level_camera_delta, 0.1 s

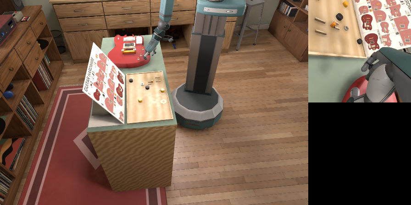R -51 794 1196, -17 97 16, -68 1 -73, 27, tips 16 18 106, 16 76 107, 7 44 74. Base. Camera 1728, -2 72 69, 100 2 0

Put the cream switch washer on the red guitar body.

R512505441501485502501t500499500i500501501m500500500
